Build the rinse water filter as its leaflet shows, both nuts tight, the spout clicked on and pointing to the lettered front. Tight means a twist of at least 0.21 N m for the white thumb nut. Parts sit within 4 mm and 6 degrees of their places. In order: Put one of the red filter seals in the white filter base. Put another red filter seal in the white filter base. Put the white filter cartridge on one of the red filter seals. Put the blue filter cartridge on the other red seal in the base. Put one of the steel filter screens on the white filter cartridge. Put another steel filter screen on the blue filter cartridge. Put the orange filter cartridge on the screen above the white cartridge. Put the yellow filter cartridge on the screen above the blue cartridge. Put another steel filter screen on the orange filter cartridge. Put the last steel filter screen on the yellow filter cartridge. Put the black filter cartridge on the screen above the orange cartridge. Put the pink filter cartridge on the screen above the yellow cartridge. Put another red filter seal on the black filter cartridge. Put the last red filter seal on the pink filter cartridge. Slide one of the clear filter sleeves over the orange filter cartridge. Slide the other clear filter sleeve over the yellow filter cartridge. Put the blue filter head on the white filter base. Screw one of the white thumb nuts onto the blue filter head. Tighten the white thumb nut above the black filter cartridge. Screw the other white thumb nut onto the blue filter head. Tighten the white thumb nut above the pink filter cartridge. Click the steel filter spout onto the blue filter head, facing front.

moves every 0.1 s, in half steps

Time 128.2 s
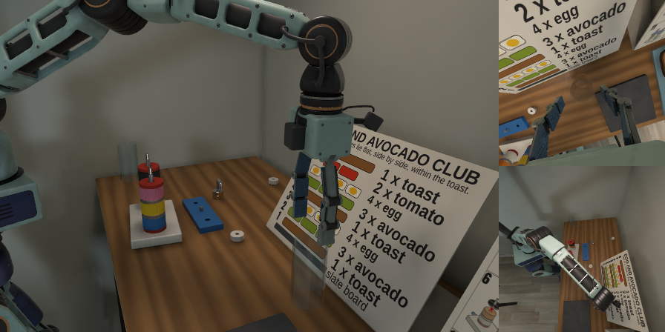C519 R526568392500600500530500405084e445483420

R500518500
R500538500
R500556500
R500562500
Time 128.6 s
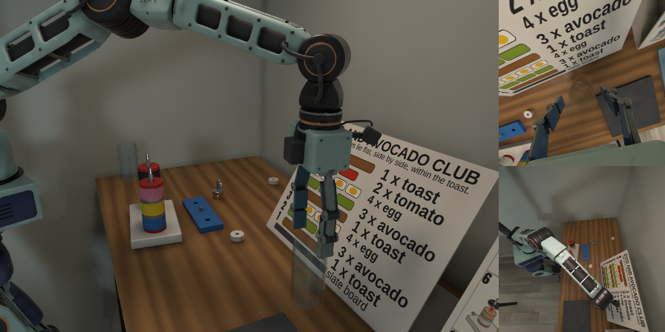C519 R526575392500600500530500405084e446485420

R500562500
R500554500
R500542500
R500526500
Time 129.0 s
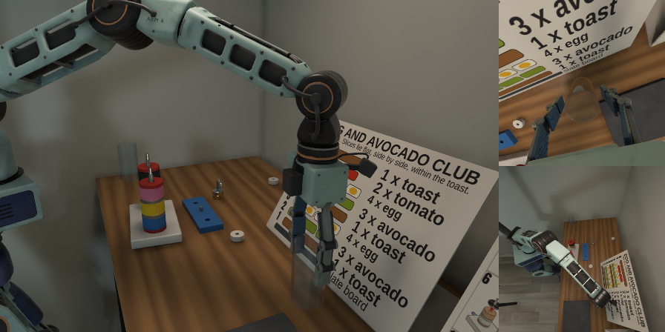C519 R526587392500600500530500405084e448489420

R500512500
hold
hold
hold
R500500500500500500461
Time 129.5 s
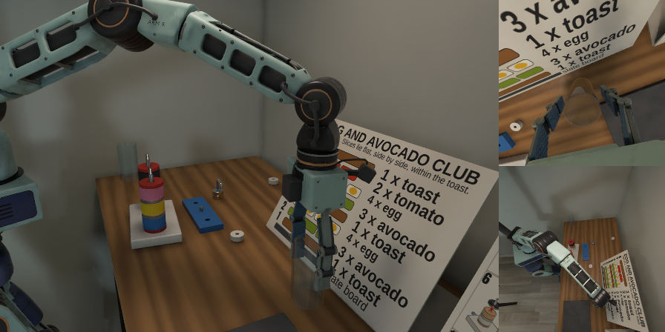C519 R526589392500600500530500405084e448490420

hold
hold
hold
hold
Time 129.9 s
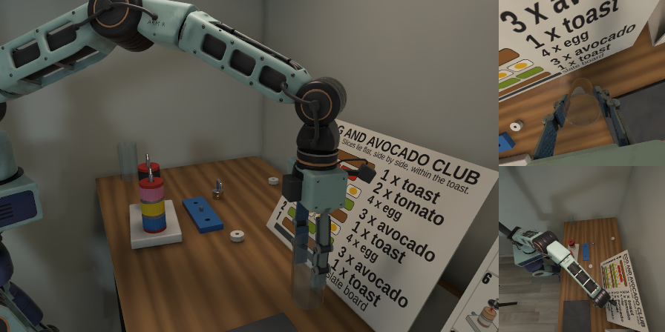C519 R526589392500600500530500405059e448490420

hold
hold
hold
R494480506
R483460515
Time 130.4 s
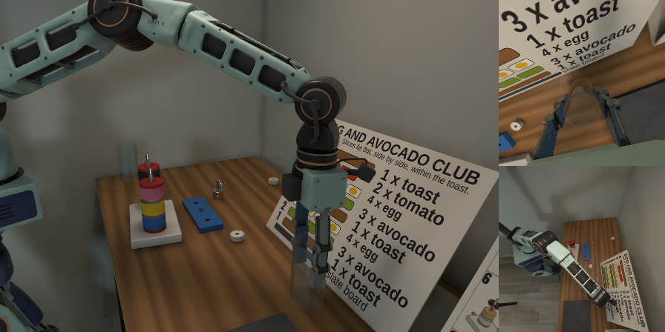C519 R526587392500600500530500405058e448488421

R466438530e468438534
R449430544
R436426557
R426428563
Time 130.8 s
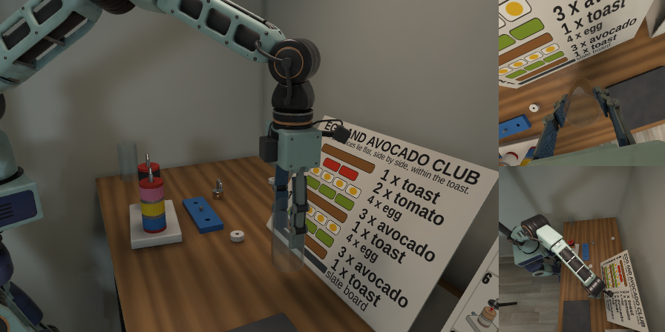C519 R516573401501600500530500405058e438472429

R419438572
R413452578
R411460578
R411464578
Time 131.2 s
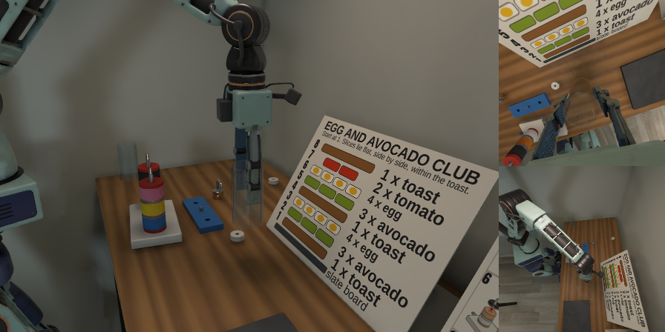C519 R497561417501600500530499405058e419454437

R409464579
R409462579
R409462581
R411464578
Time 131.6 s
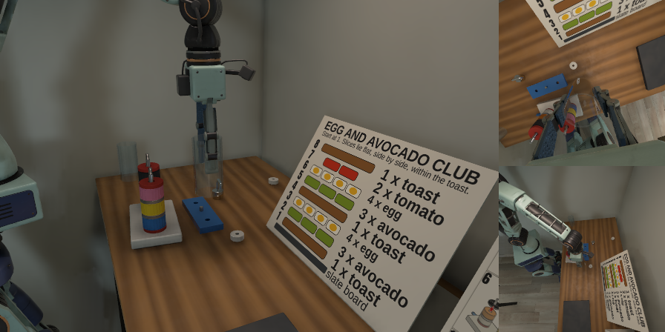C519 R477553435501600500530499405058e398443439

R413464578
R411464580
R411464578
R411466578
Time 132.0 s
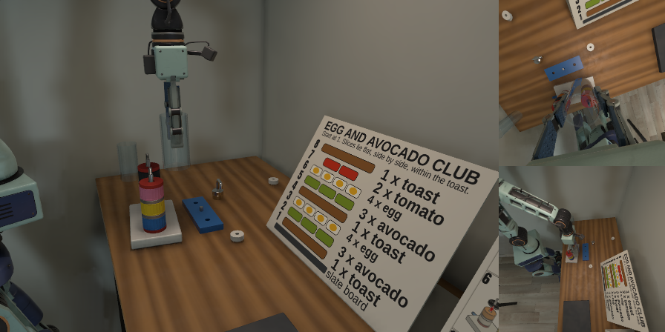C519 R458545452501600500530499405058e379438433

R417474572
R424484566
R443496550
R464502533
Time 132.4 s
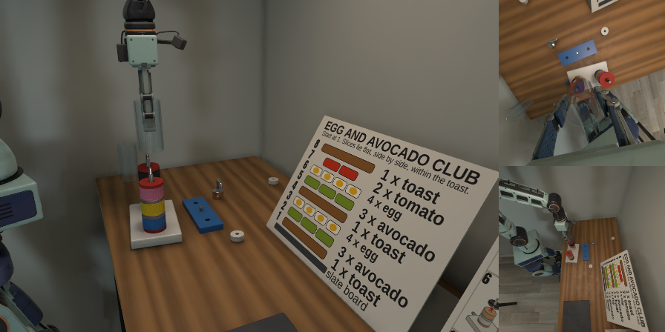C519 R442542466501600500530499405058e370437426

R483502519
R494500506
hold
hold
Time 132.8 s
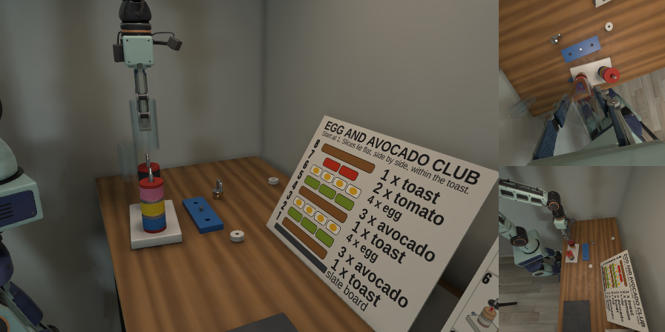C519 R439542468500600500530500405058e370437426

R500510502
R498530504
R498542504
R498544502
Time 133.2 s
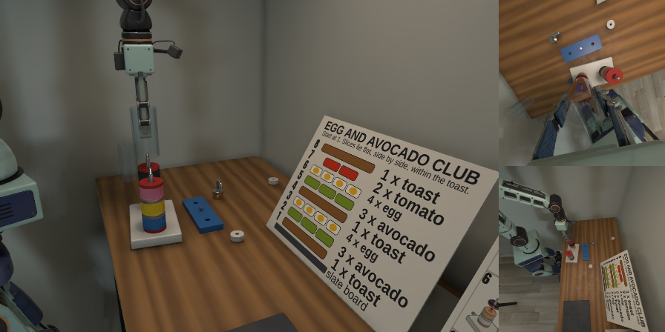C519 R439548469500600500530500405058e372437429

R498536500
R500524500
R500520500
R500520500
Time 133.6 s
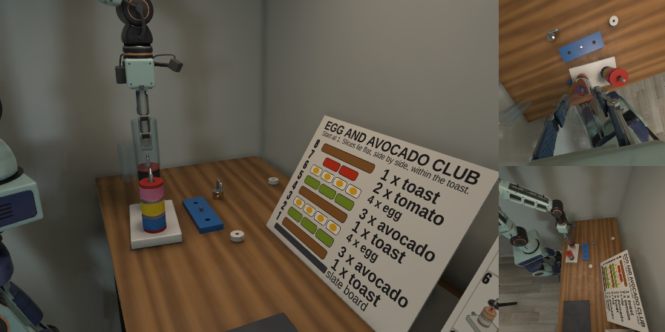C519 R439554469500600500530500405058e374437431

R500528500
R498542500
R500554500
R500562502
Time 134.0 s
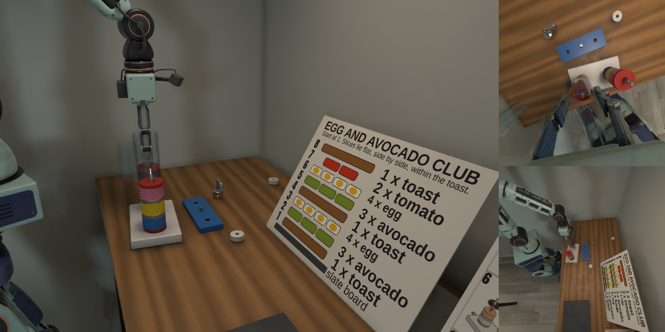C519 R439562469500600500530500405058e379438436

R498566500500500500500
R498568500
R498560500
R500546502
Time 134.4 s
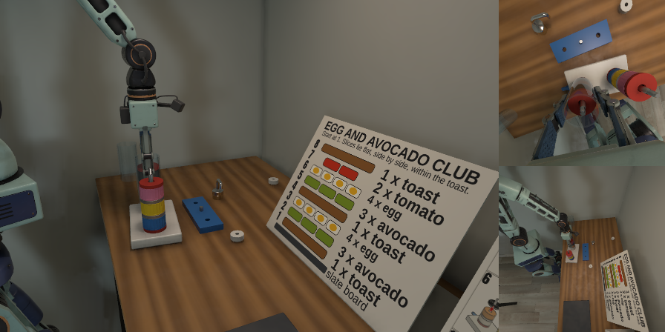C519 R439578469500600500530500405058e387441444

R498528502500500500500
R498510502
hold
hold
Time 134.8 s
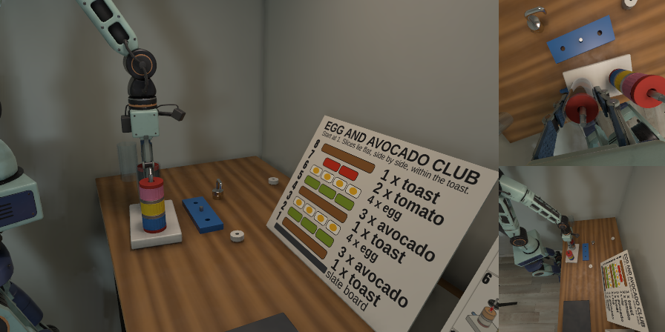C519 R439582469500600500530500405058e390442446

R498500502500500500525
hold
hold
hold
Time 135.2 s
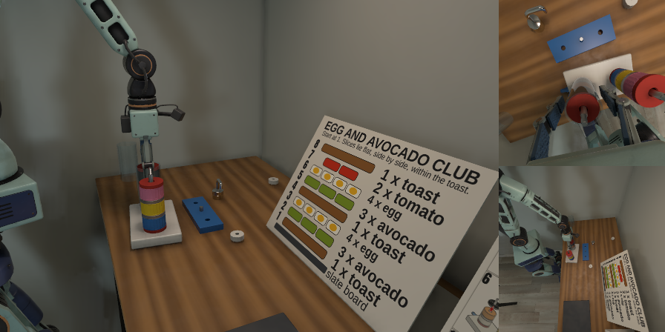C519 R438582469500600500530500405081e390442447

hold
hold
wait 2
R502478502
R506454506500498500500
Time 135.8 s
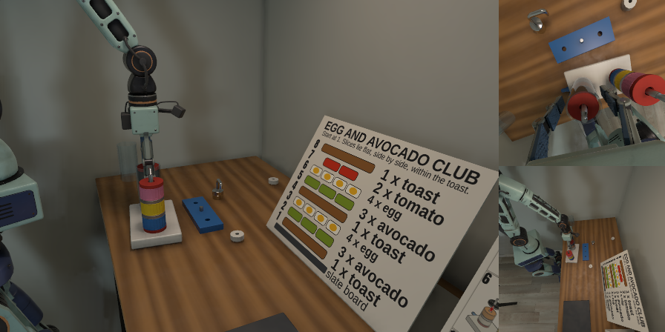C519 R439580470500600500530500405083e388442445

R513430515500496500500
R522420529500490498500
R536442558502476496500
R544476583502462496500
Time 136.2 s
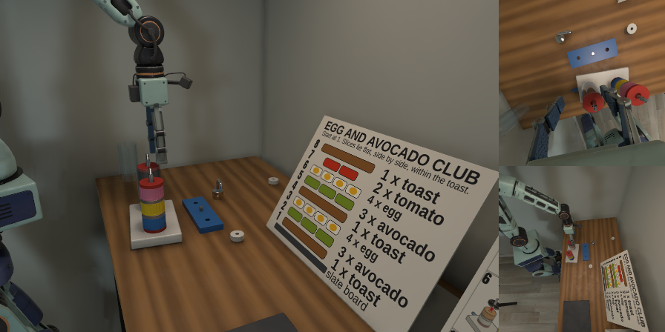C519 R445564479502600501543500410083e383440441

R530512590504450496500
R508534584506444494500
R475546572507444491500
R451548568508444493500
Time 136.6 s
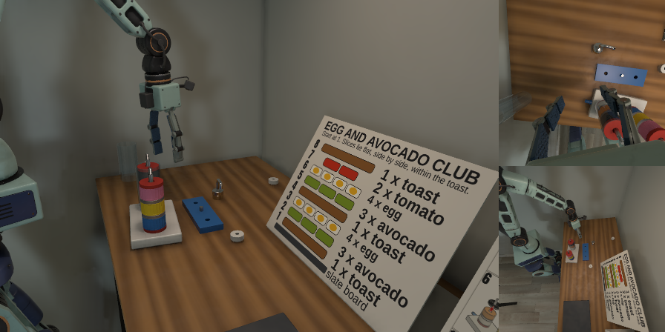C519 R444572497505600506576500435083e389443450

R432546555508452495500
R427538539506464496500
R440526524504478498500
R457516515502490500500
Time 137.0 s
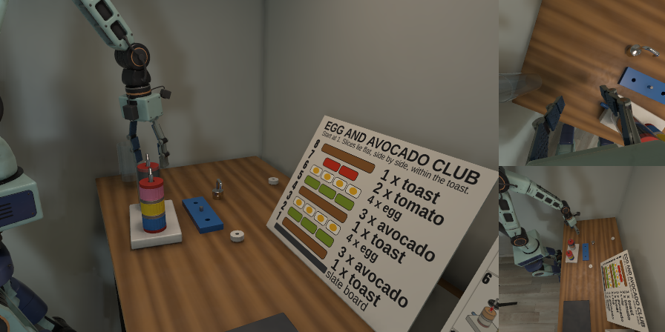C519 R430579505506599510589499455083e388444453

R478508506
hold
hold
hold
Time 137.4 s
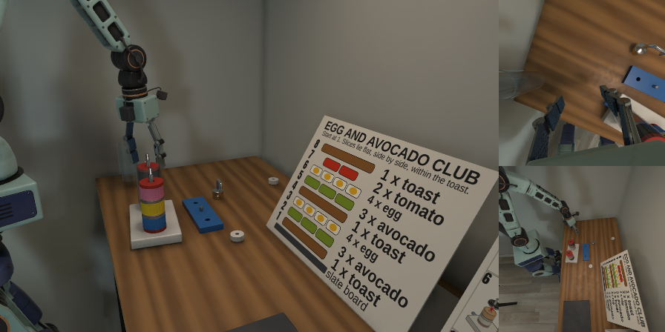C519 R428580505506599510589500455083e387444454

B499501500
R500502500500498500500 B491504500
B479510500
B469514500
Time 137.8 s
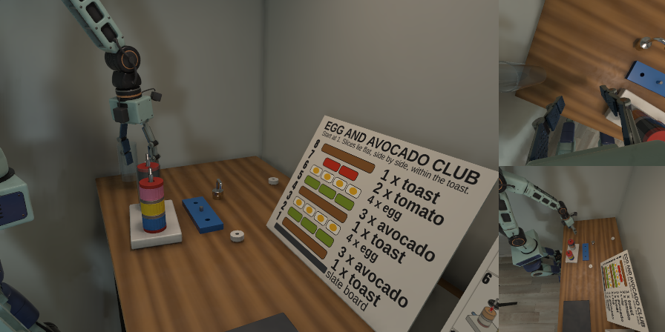C519 R422580503505599510590500456083e383444452

B469514500
B479509500
hold
R504502502
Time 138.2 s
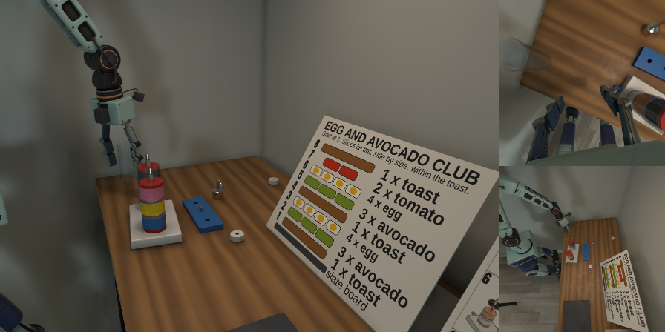C519 R414580500506599510590499456083e373444448

hold
hold
hold
hold
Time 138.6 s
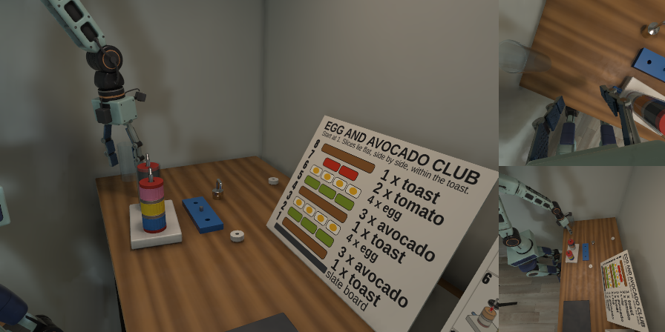C519 R415580500506599510590500456083e374444448

R493492521500492500500
R487482543500480500500
R482474563500464500500
R479472572500452500500
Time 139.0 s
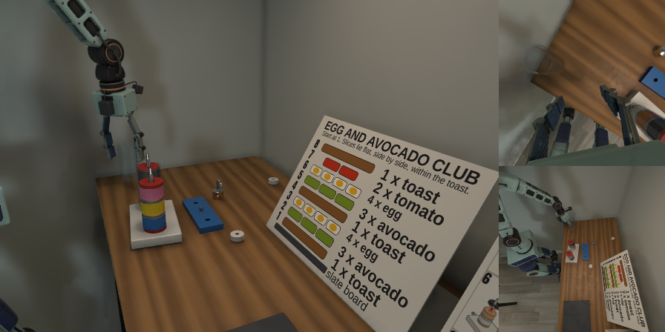C519 R412576510503599511597500474083e374444450

R479470576500446500500
R478468580500440500500
R477470578500442502500
R479472574502450502500
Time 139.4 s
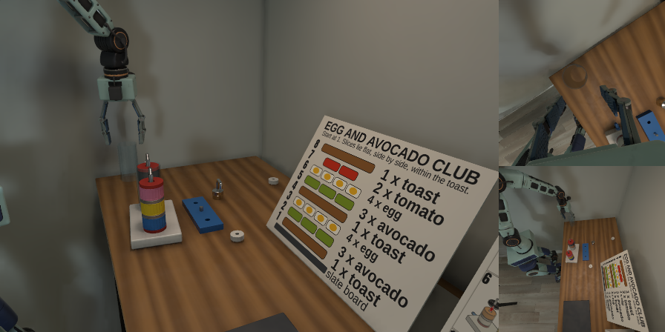C519 R406569527498599511598500518083e376447455

R484480563502464500500
R487490547502476500500
R492496527502488500500
hold
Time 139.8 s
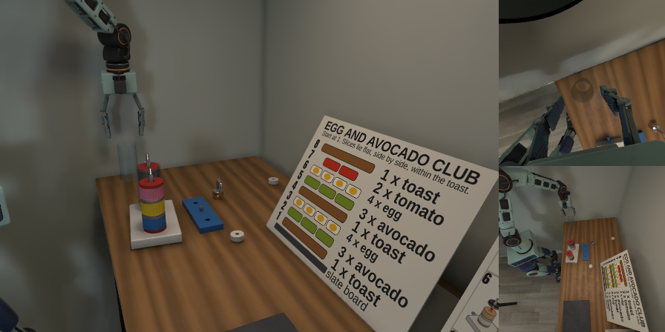C519 R404567536497599511594500533083e378450459

hold
R500500500
R500504500
R500518500
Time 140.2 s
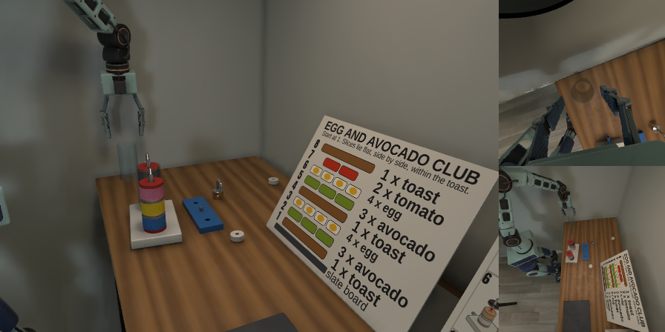C519 R404567536497599511594499533083e378449459

R500536502
R500554502
R500564500
R502562498
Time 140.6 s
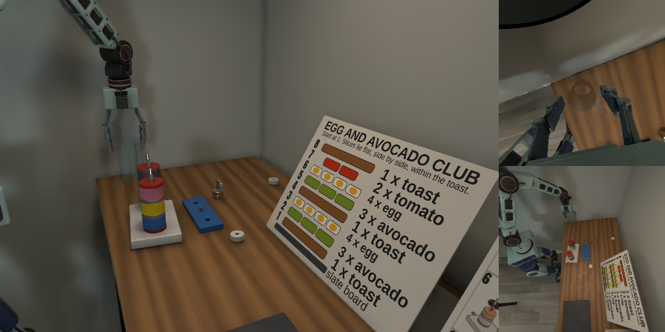C519 R404580536497599511594500533083e381453464

R500556498
R500540500
R500528500
R500512500
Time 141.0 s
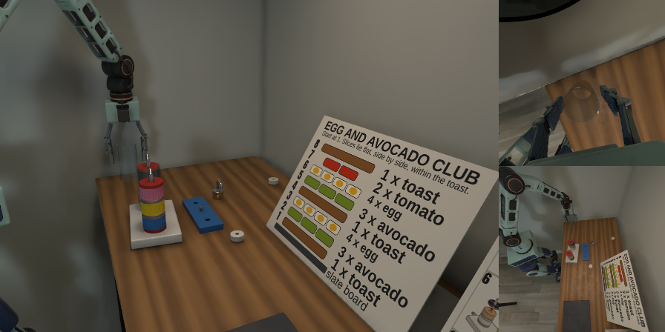C519 R404588536497599511595500533083e384457468

hold
hold
R500500500
R500500500500500500461
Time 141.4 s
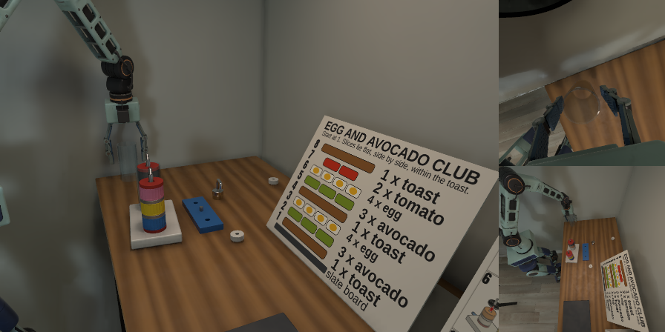C519 R404588536497599511595499533083e384457469

hold
R500500500
hold
hold
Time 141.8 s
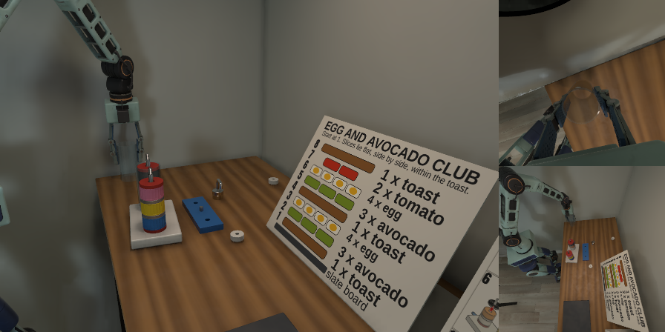C519 R404588536497599511595499533058e384457469

hold
hold
hold
R504480494500502500500
R509456483500504500500
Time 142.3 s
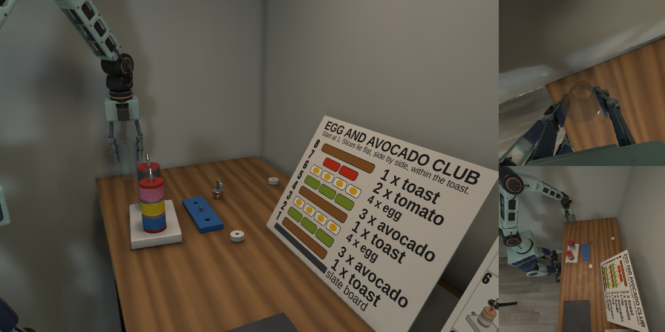C519 R404586536497599511595499532058e384456467

R517436459500512502500
R528428436500522502500
R536422419500532500500
R540422411498540500500
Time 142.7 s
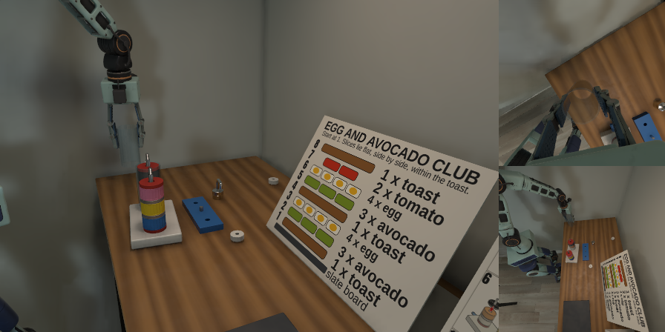C519 R411569520499599513599499513058e378447453

R541426405498546502500
R545432403498552502500
R545434401498558500500
R543436401496560500500
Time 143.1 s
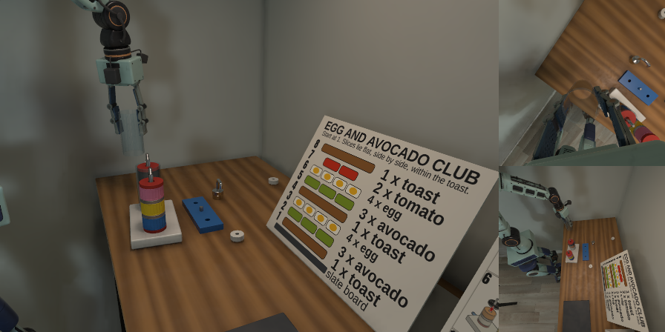C519 R421553499504599513596500472058e368440436

R545438401496560500500
R547440402498560500500
R547450398498562500500
R547464396498562500500
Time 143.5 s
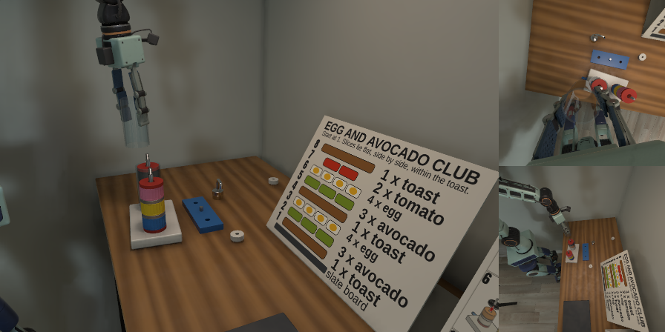C519 R431541477508599509574500432058e359437425

R548482392498560500500
R552496388498560500500
R548504392498552500500
R543506405498540500500
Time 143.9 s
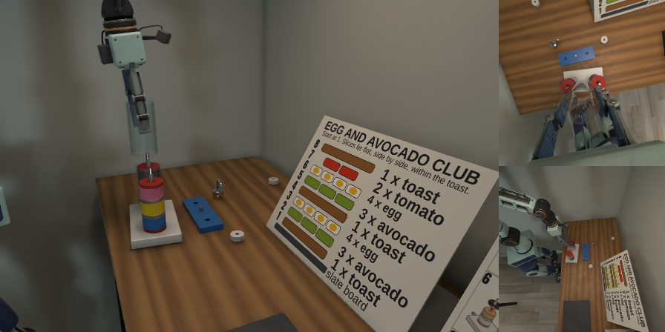C519 R442541453511599505540501408058e358437422

R533506427498526500500
R523506450498516500500
R512504477
hold
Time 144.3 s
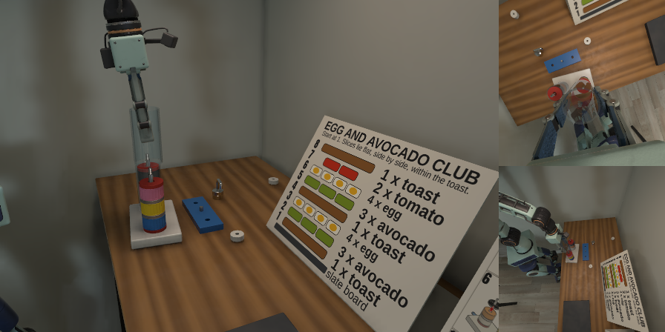C519 R446542444511599504530500405058e360437422

R500500500500500498500
hold
hold
R500502500
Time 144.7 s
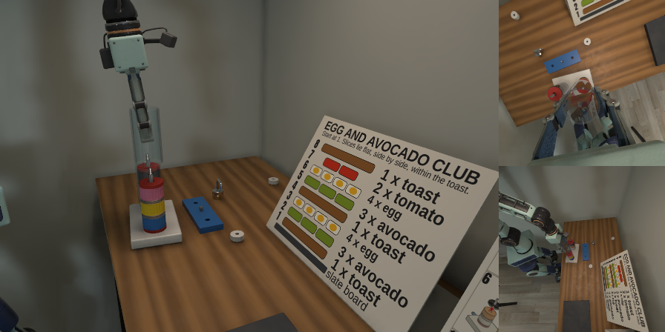C519 R446542444512599504530500405058e360437422

R502518500
R504538498
R502546498
R500540500
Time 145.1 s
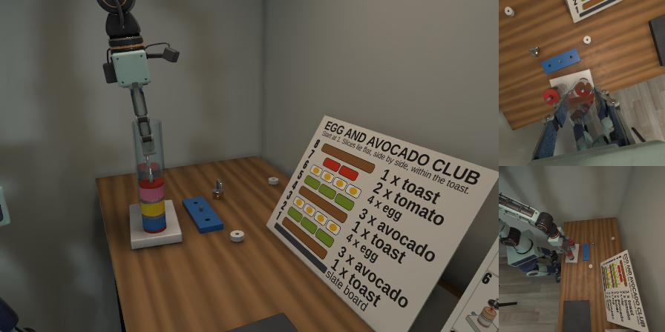C519 R447550444511599504530500405058e363438424

R498530500
R500522500
R500520500
R498524502
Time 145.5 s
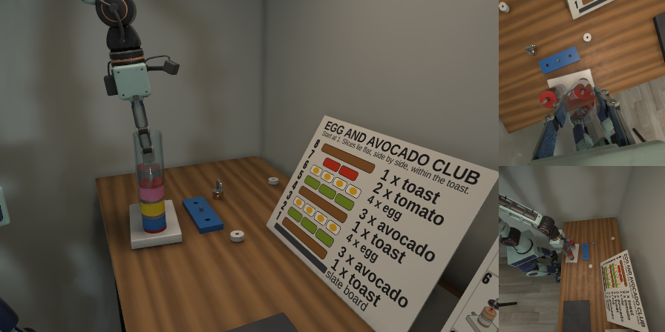C519 R447555444511599504530500405058e366438425

R500534500
R500548500
R500560500
R500566502
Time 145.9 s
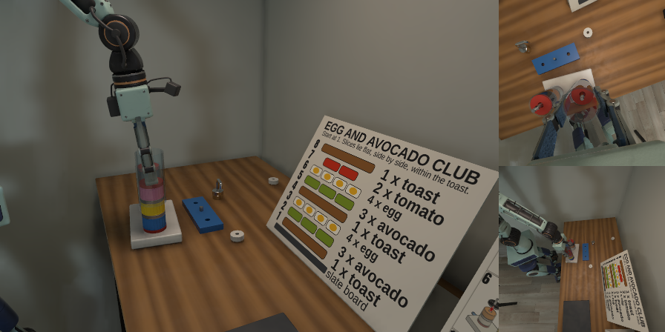C519 R447567444511599504530500405058e372439428

R498564500
R498564500
R498552500
R500538500
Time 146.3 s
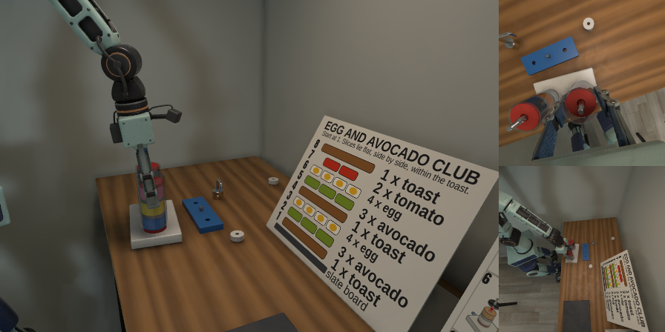C519 R447580444511599504530500405058e382442433

R500518500500500500500
hold
hold
R500500500500500500526
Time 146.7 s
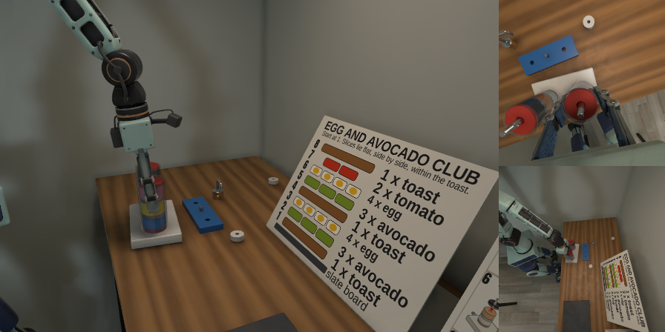C519 R447581444511599504530500405058e384443433

hold
hold
hold
hold
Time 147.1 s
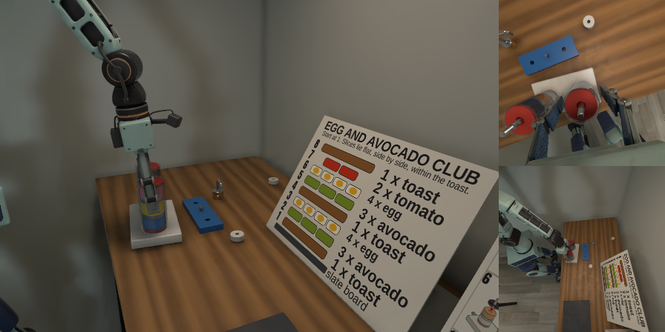C519 R447581444511599504530500405084e384443433

hold
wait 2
R504480500500502500500
R514456499500506500500
R530432496500512502500
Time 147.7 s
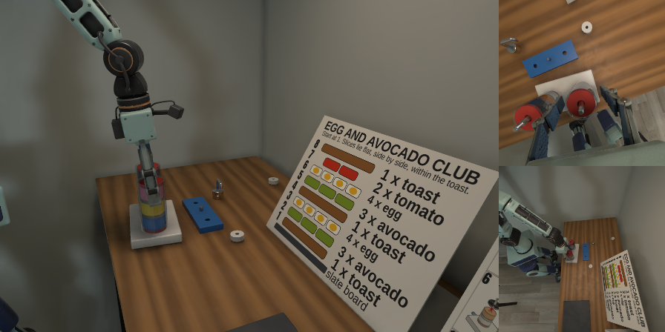C519 R449574444511599503527500404084e381442432

R546424495500522502500
R560452498500538504500
R570488503498552504500
R565518509498558506500
